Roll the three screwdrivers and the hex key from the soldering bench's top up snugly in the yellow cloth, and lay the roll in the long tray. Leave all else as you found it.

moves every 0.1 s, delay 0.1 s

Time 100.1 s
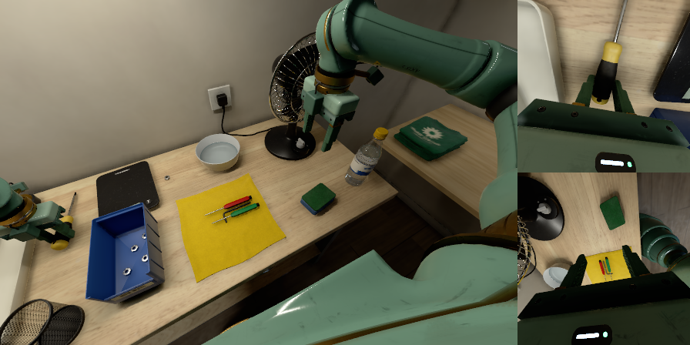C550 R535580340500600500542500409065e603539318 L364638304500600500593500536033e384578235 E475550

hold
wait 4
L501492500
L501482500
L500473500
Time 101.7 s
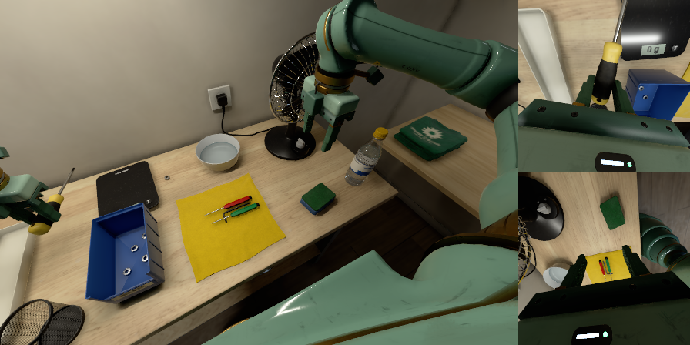C550 R535580340500600500542500409065e602539318 L382607302500600501599500516033e377567232 E475550

L534498501500515499500
L535499502500516500500
L536500504500517500500
L536501504500516500500
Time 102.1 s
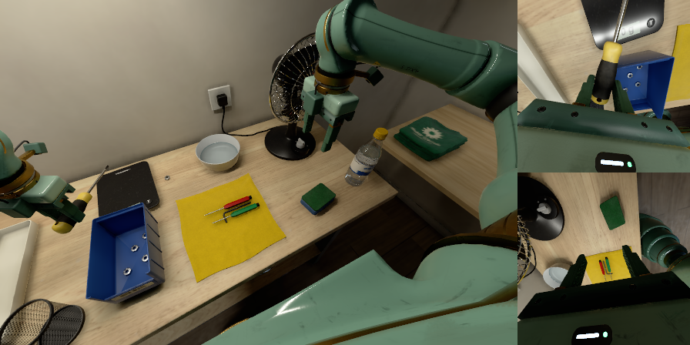C550 R535580340500600500542500409065e603539318 L397607303500600501600500492033e380569236 E475550

L536501505500516500500e511508514
L536501504500516499500
L537500504500516499500
L536501505500516500500
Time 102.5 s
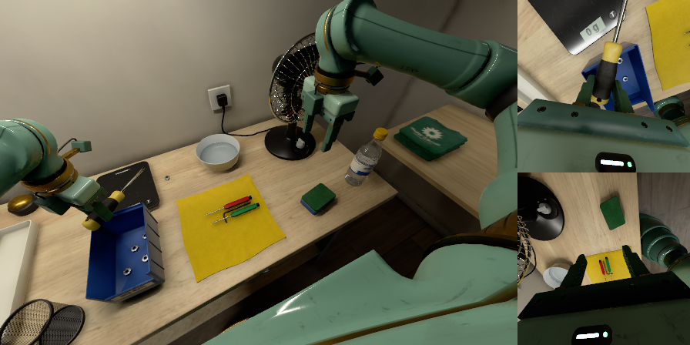C550 R535580340500600500542500409065e602539318 L413607305500600500595500468033e385571242 E475550

L535502505501516500500
L534501505501516500500e516507516
L534500506500516500500
L534501507500516500500
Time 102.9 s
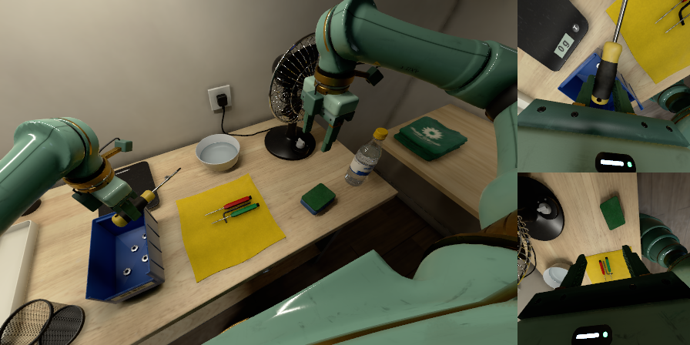C550 R535580340500600501542500409065e603539318 L429608308500600500584500445033e392573250 E475550

L534502509500516500500
L534507509500516499500
L535514509501516499500e523511515
L535521509501516500500
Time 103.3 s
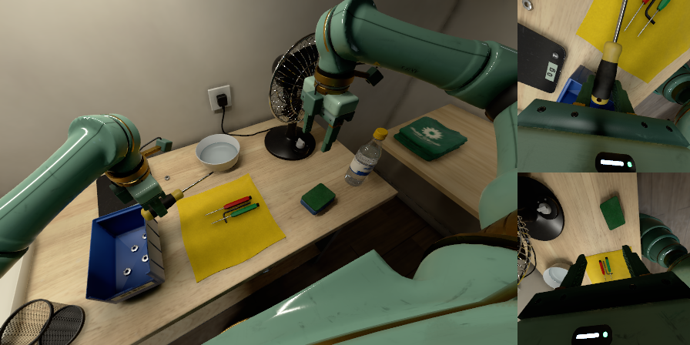C550 R535580340500600500542500409065e602540318 L444611312501600499568499426033e402576258 E475550

L533526509501516500500
L529526509501514500500
L524524508501511500500
L517519506501508499500e524517498
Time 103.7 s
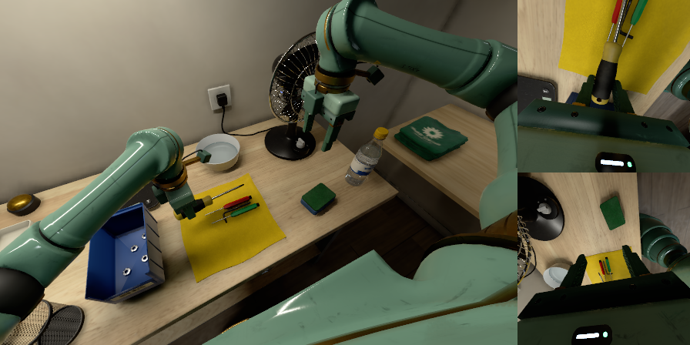C550 R535580340500600501542500409065e602539317 L457622316500600500549500413033e415584261 E475550

L511515504501506499500
L505508502501503500500
L502502500
hold
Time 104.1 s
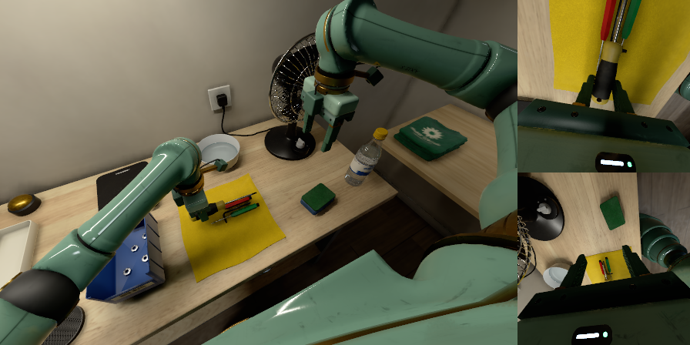C550 R535580340500600500542500409065e602539318 L462627317500600500542500409033e420588260 E475550

hold
hold
hold
L499504500
L499509499
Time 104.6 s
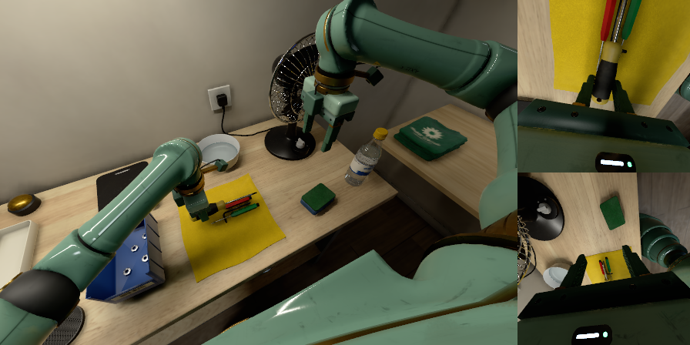C550 R535580340500600500542500409065e602539317 L462628317500600500543500410033e420588260 E475550

L499513499
L499514499500501500500
L499512499
L499508499
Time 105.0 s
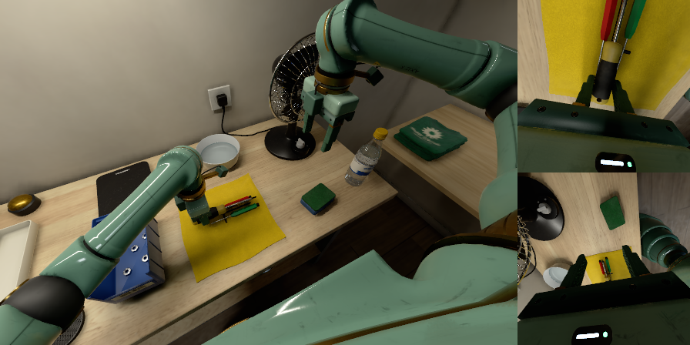C550 R535580340500600500542500409065e602539317 L461634317500600500542500409033e421591258 E475550

L499504499
hold
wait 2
L501499500
L502500500
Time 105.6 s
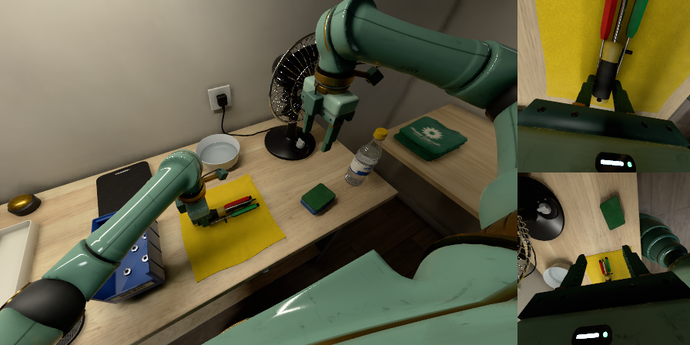C550 R535580340500600500542500409065e602539317 L461635317500600500542500409033e421591258 E475550

hold
L501501499
L501502499
L500502499
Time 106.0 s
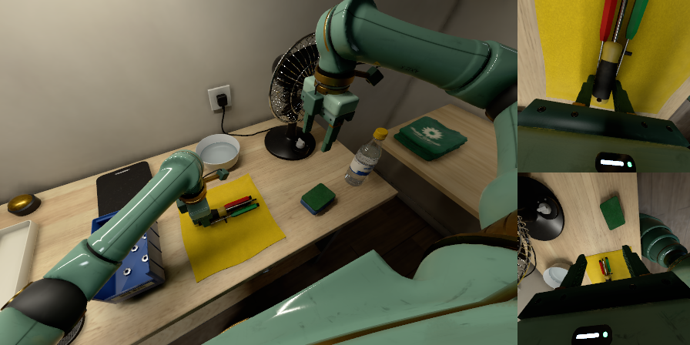C550 R535580340500600500542500409065e602539317 L462636317500600500542500409033e421592257 E475550

L500501499
L500499500
L500499500
hold
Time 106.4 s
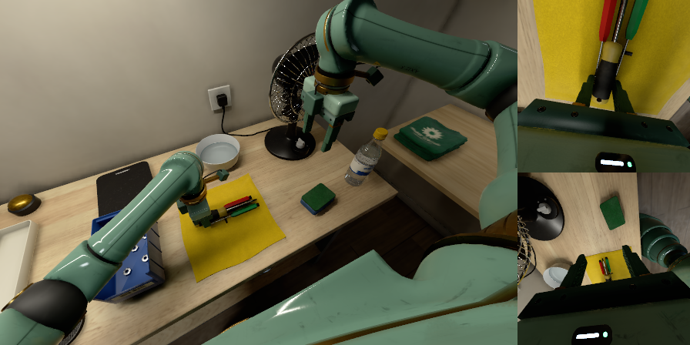C550 R535580340500600500542500409065e602539318 L462636317501600500542500409033e421592257 E475550

hold
hold
hold
L500500499500499500514
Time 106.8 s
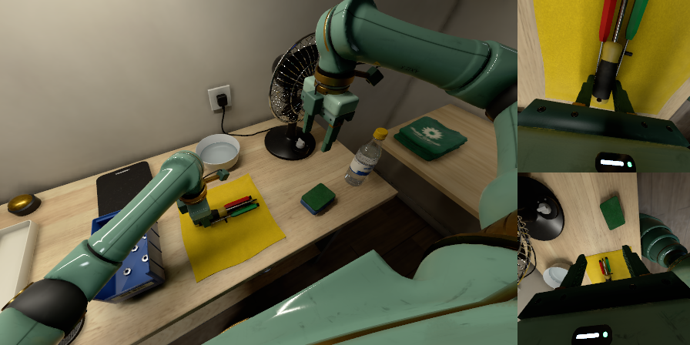C550 R535580340500600500542500409065e602539318 L462636317500600500542500409033e422592257 E475550

hold
hold
hold
hold
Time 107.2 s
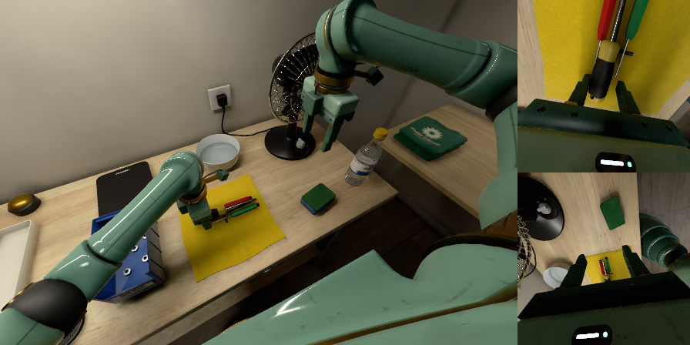C550 R535580340500600500542500409065e602539318 L462636317500600500543500410047e421592257 E475550

hold
hold
hold
hold
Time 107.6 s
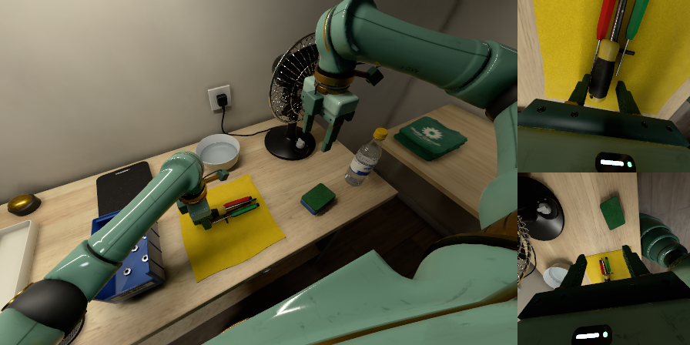C550 R535580340500600500542500409065e602539318 L462636317500600500543500410047e421592257 E475550

hold
hold
hold
hold
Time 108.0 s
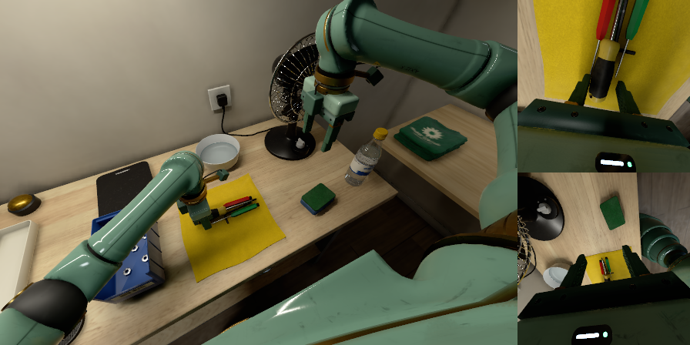C550 R535580340500600500542500409065e602539318 L462636317500600500543500410047e421592257 E475550

hold
hold
hold
hold
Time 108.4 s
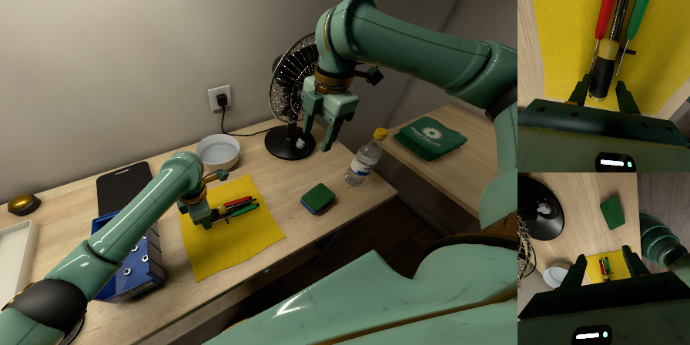C550 R535580340500600500542500409065e602539318 L462636317500600500543500410047e421592257 E475550

hold
hold
hold
R496503498500500500503 L500496500
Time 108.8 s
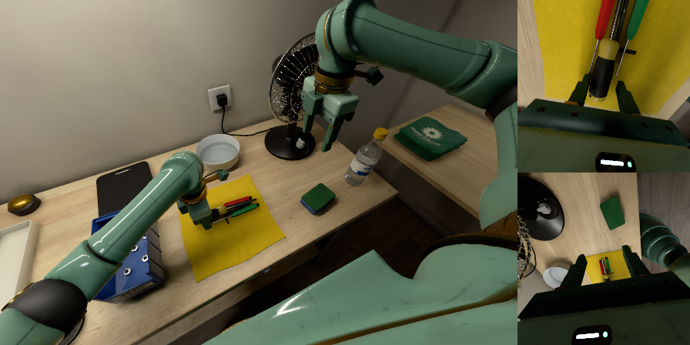C550 R535580340500600500542500409065e602539318 L462636317500600500543500410047e421592257 E475550

R490508496500500500496 L501492500
R484513494 L500489500
R480517494500500500497 L499487500
R476519494 L499487500
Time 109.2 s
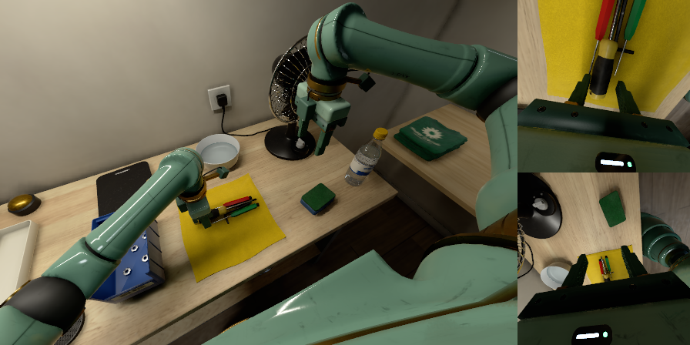C550 R530585339500600500542500409057e598542321 L462632317500600500543500410047e420590259 E475550

R474521494500500500497 L500487500499500500503
R474522495 L499489500
R475523496500500501496 L498492501500500500495
R475524497 L495494505
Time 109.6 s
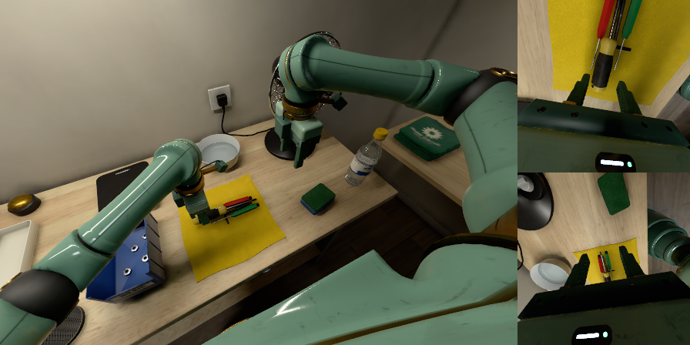C550 R519594337501600500542500409050e588547326 L461627317500600500543500410050e419587261 E475550

R476523499 L493495508500500500493
R476522500 L491495511
R475522501500500500495 L489496513
R475522503 L490498514
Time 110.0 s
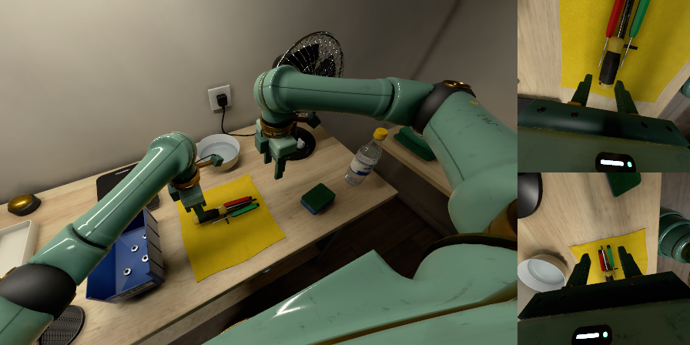C550 R508605336501600500542500409045e578554329 L458625322500600500543500410041e419584263 E475550

R476522504501500500497 L491500513500500500497
R476523506 L493501512500500500507
R476523508 L494502510
R478523510 L494504509
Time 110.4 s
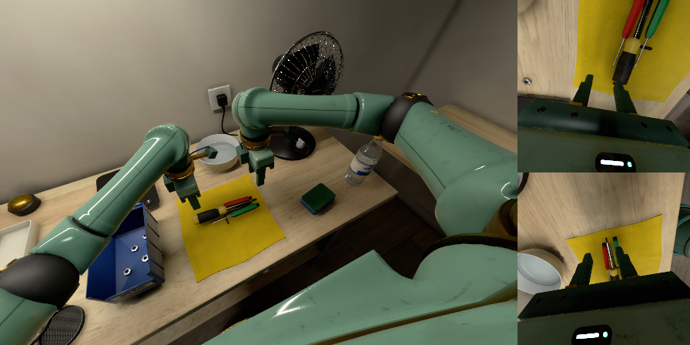C550 R497615339501600500542499409042e567561330 L454626327501600499542499409038e421583265 E475550

R480524512501500501495 L494507508501501501497
R481524514 L494509509
R482523515 L495510509
R485520513 L496510508
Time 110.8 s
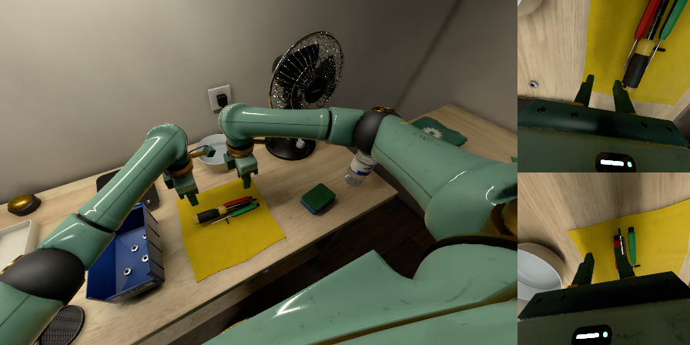C550 R488626344501600500542500409037e557567328 L451629331500600499542500409035e423582266 E475550

R489517511500499501497 L497510506
R493512509500500501507 L498508504
R496508507501500500500 L499505503500500500503
R498504504 L499502501
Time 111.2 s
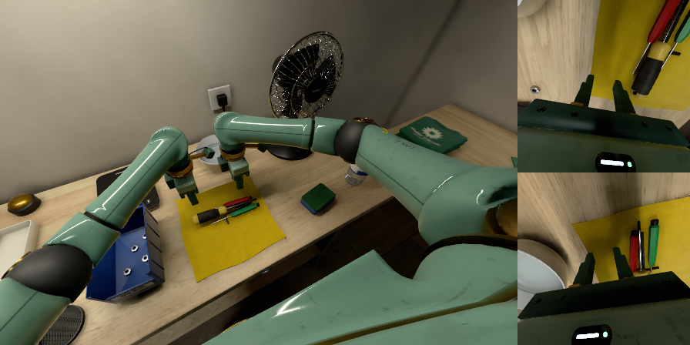C550 R483633349501600500542499409034e551570327 L450633334500600499542499409035e425582267 E475550

hold
R500499501 L500500499501500500496
hold
hold
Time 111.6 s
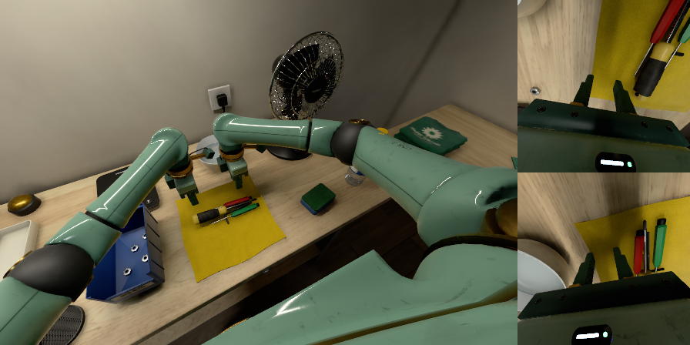C550 R483634350501600500542500409034e551570327 L450634334500600500542500409034e425582266 E475550

L500499500
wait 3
R500502499 L500502499
R500504499 L501505499
R501506499 L501507499
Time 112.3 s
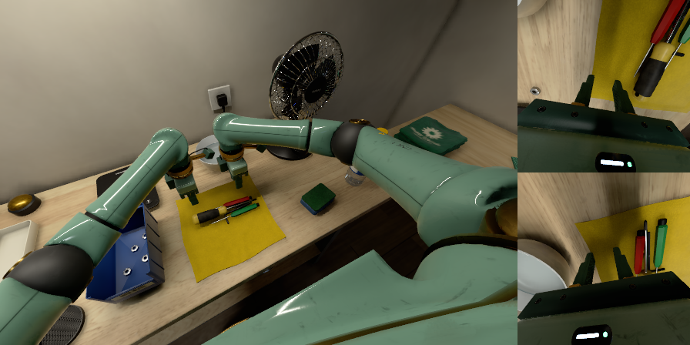C550 R483635349501600500542500409034e551571327 L450635334500600500542500409034e425583266 E475550

R501506500 L501508499
R501506500500501501500 L501507499
R500505499 L500505499
L500502499500499499500
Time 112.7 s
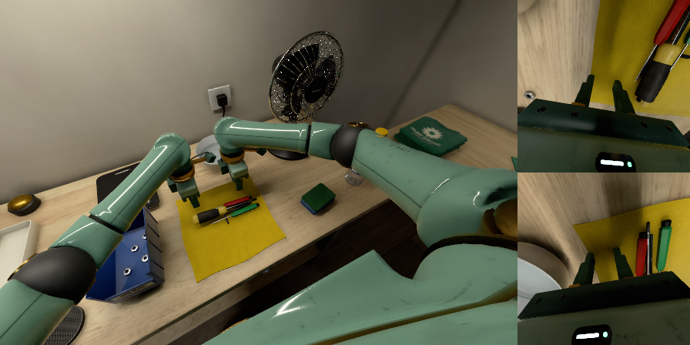C550 R483637350500600500542500409034e551572326 L450638334500600500542500409034e426584266 E475550

hold
L500500500500500500500
hold
hold
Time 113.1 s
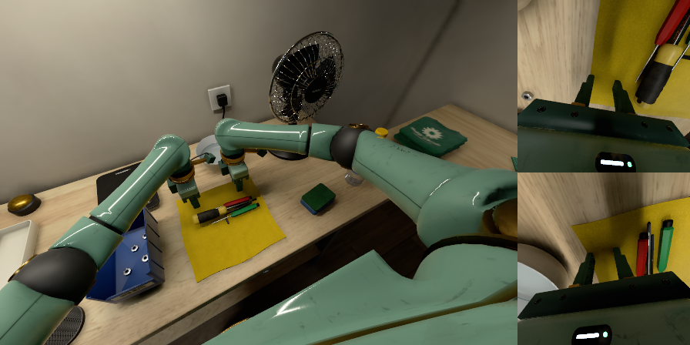C550 R483638349500600500542500409034e551572326 L450638334500600500542500409034e426584266 E475550

hold
R501501500 L500500499
R501502500 L500502499
R500502499 L500503499
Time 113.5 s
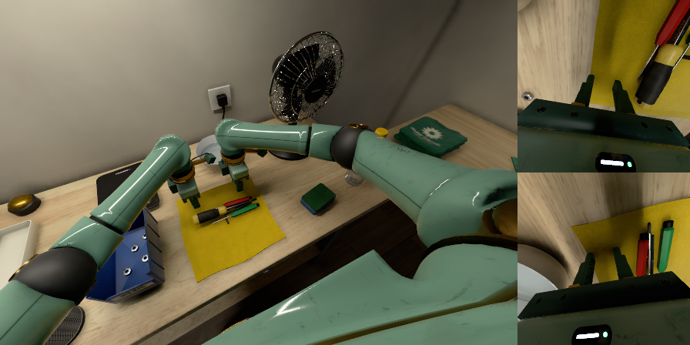C550 R483638350500600500542500409034e551573326 L450639334500600500542500409034e426584266 E475550

R499502499 L500503500
R500503500 L500503500
R500503500500500500495 L500503499500500500495
R501503499 L501502498
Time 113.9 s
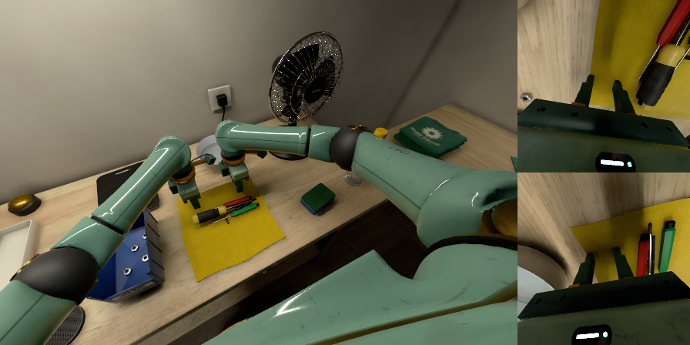C550 R483639350500600500542500409029e551573326 L450639334500600500542500409030e426584266 E475550

R501503498500500500495 L501502498500500500495
R502503497 L501503497
R502503497500500500496 L501503497500500500495
R502503497 L501503496
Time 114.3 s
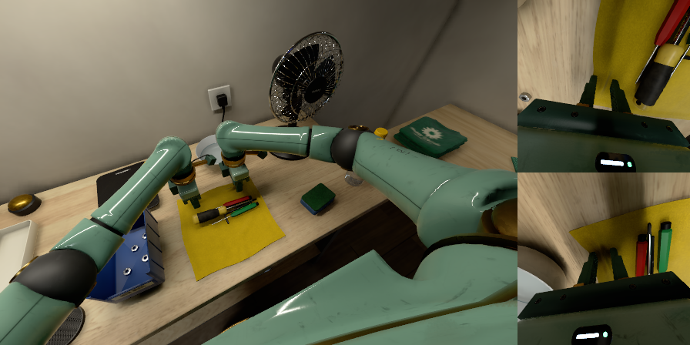C550 R483639349499600501542501409020e552573326 L451639333500600500542500409020e425585265 E475550

R502503497500500499495 L501503497499500500496
R502503496 L501503497
R502503497499500500496 L501503497500500500495
R502502497 L501503496
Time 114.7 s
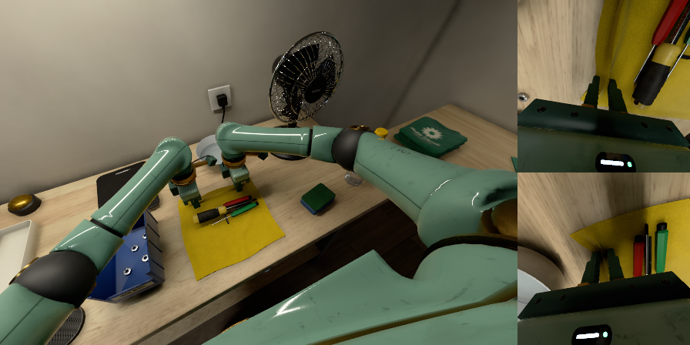C550 R484639348500600501542501409012e552573326 L451639332500600500542500409012e425585265 E475550

R502503497500500500496 L501503496500500500496
R502503496 L501502496
R502503496499500499497 L501503497499500500497
hold
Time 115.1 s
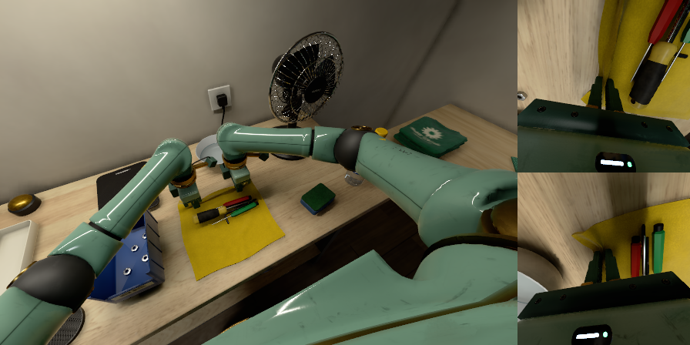C550 R484639347500600500542501409005e553574326 L452639331500600500542500409006e424586264 E475550

L501503498
hold
hold
R501502499500500500490 L500502499500500500490
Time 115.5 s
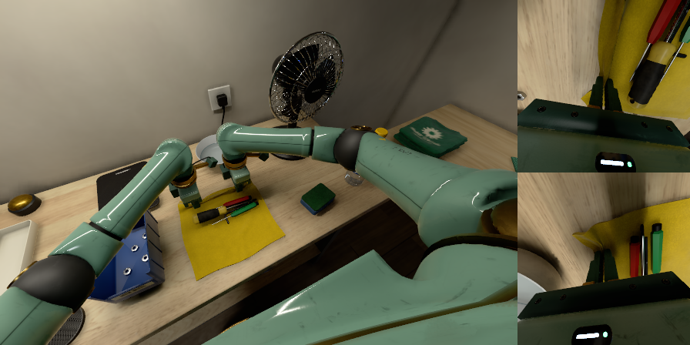C550 R484639347500600500542500409005e553573326 L452639331500600500542500409006e425586264 E475550

R501503499
L500503499
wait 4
R501500499 L500500499
R502497498500499499500 L501497498499500499500
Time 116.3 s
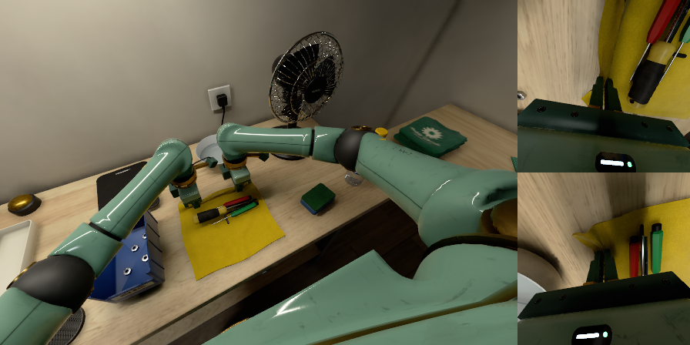C550 R484639347499600500542501409004e553573326 L452639331500600500542500409005e424586264 E475550

R502494497 L501493497
R501491496 L502489497
R502490495501500500500 L503488495501499501500
R503490494503500501500 L503488493502499502500
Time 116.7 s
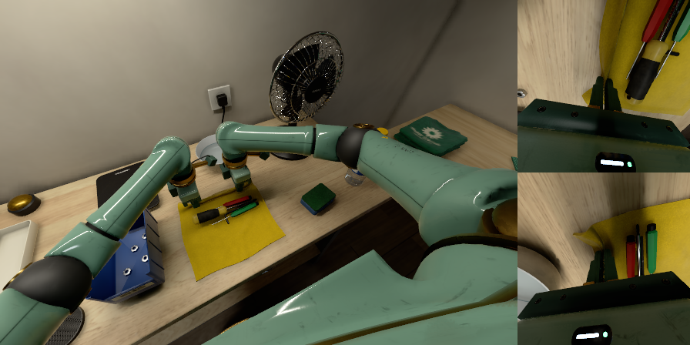C550 R485636345500600501542501409004e555572326 L452635330501600500542500409005e423586263 E475550

R503491492504500502500 L503489491504500502500
R504492490505500502500 L504490490504500502500
R505494489505500502500 L503492491505500502500
R505495490506500503500 L504493491506500503500
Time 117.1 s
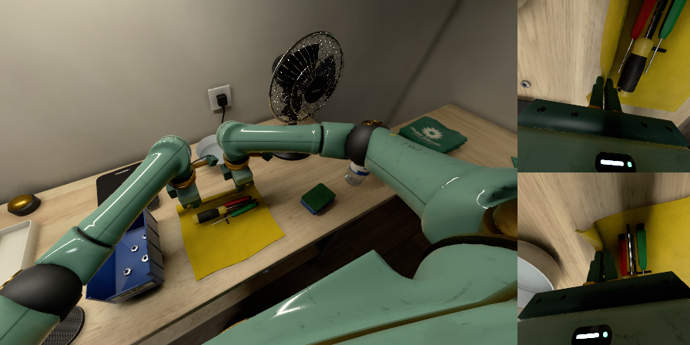C550 R486632342497600508542508410004e560571327 L454631326497600506543507410005e419588260 E475550

R505496490506500503500 L505495490506500503500
R505497490506500503500 L505496489506500503500
R505497491506500503500 L504497490506500503500
R504498492505500502500 L504497491505500502500
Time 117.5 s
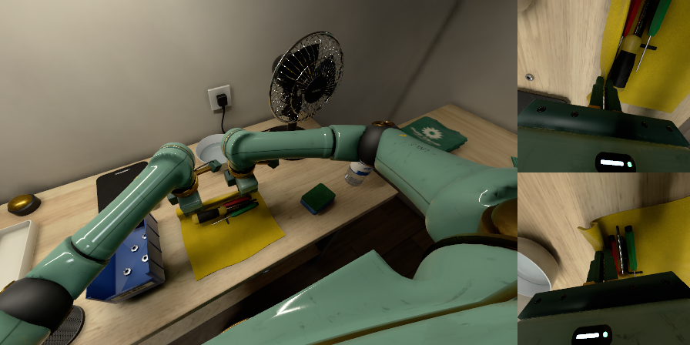C550 R488631337493598517542518411004e565571326 L456629322493598516542518411005e416590256 E475550

R503499493504500501500 L503499494503500502500
R502500495503500501500 L502501496502500502500
hold
hold
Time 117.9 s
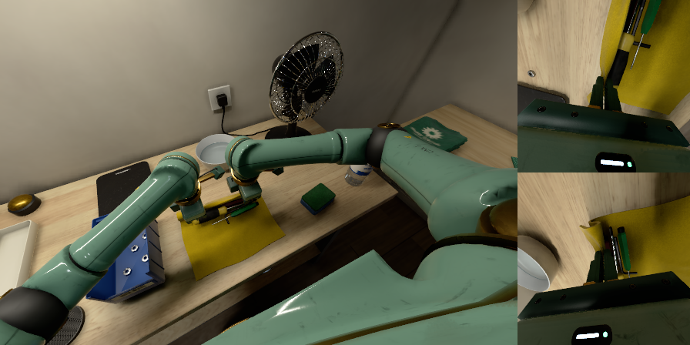C550 R489630335491597522541524412004e567572325 L457629320490597521541523412005e416591255 E475550

hold
hold
hold
R501499498502500501500 L501499498502500501500
R502499495504500502500 L502498495504500502500
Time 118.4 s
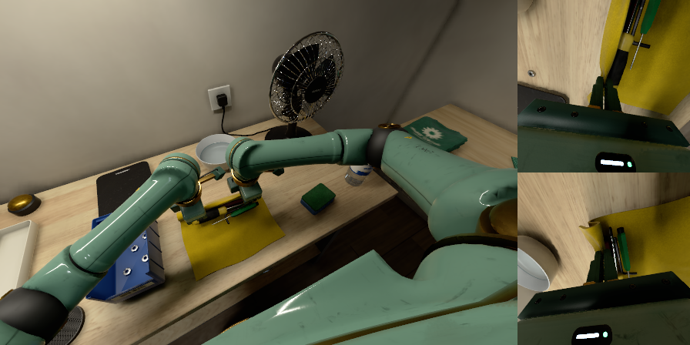C550 R490630334490597523541525412004e568572325 L457628319490597522541524412005e416592255 E475550

R504499492505500502500 L503497492506500503500
R504498490507500503500 L504497491507500504500
R504498489508500504500 L504499490508500504500
R504499489509500504500 L504500488509501504500
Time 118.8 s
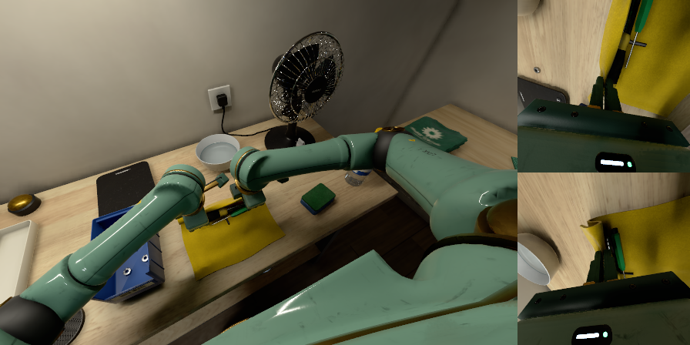C550 R491630331485594532540535415004e571574324 L459628316485594532540535415005e415594251 E475550

R506500489509500504500 L505499488509501504500
R507500489509500504500 L505499488509500504500
R506500489509500505500 L506501489509499505500
R505502490508500504500 L506503489508500505500
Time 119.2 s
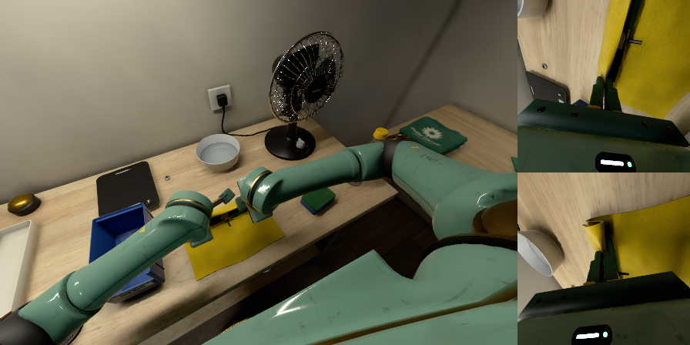C550 R493630326479587544537549421003e575577321 L461628311480587544537549421004e414597247 E475550

R504503491507500503500 L504503491507500504500
R503503493507500503500 L503503493506500503500
R503502494505500502500 L502503495505500502500
R502500495503500501500 L502502496503500501500
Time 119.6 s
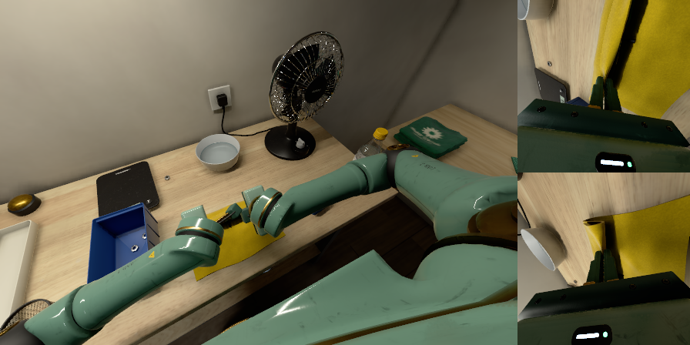C550 R495631323476582552535558426003e577581318 L462629308476582552534558426004e414599244 E475550

R501500497502500501500
hold
hold
L500500500501500500500
